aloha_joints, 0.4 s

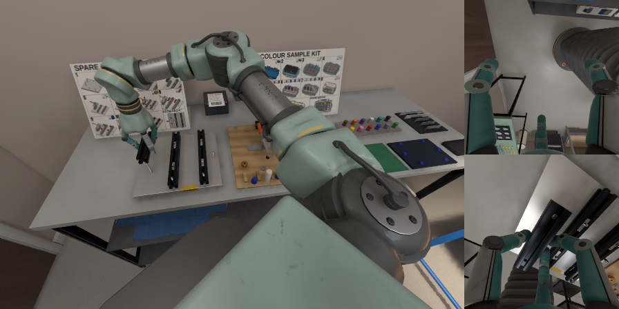R joints 100 22 -108 76 -104 90 -32, 592 -123 112, 3 4 -100, -56 -83 -5, 25, tips 0 -28 147, 12 12 143, -11 12 143. L joints -2 127 24 125 -79 100 -79, 307 334 323, 0 0 -100, 0 -100 0, 142, tips 0 82 147, 71 -41 147, -71 -41 147. Torso joints 379. Base. Head -43 49. Camera 83 -52 551, 48 -45 -75, -68 -74 0
[-0.043, 2.223, 0.416, 2.178, -1.385, 1.748, -1.387, 1.00, 0.000, 0.082, 0.147, 0.071, -0.041, 0.147, -0.071, -0.041, 0.147, 1.754, 0.390, -1.886, 1.332, -1.813, 1.575, -0.550, 0.18, 0.000, -0.028, 0.147, 0.012, 0.012, 0.143, -0.011, 0.012, 0.143, 0.379, 0.000, 0.000, 0.000, -0.744, 0.851]

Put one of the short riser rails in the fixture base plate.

[-0.043, 2.223, 0.416, 2.178, -1.385, 1.748, -1.387, 1.00, 0.000, 0.082, 0.147, 0.071, -0.041, 0.147, -0.071, -0.041, 0.147, 1.725, 0.390, -1.888, 1.332, -1.825, 1.549, -0.536, 0.07, 0.000, -0.011, 0.140, 0.008, 0.004, 0.139, -0.005, 0.002, 0.138, 0.379, 0.000, 0.000, 0.000, -0.744, 0.851]
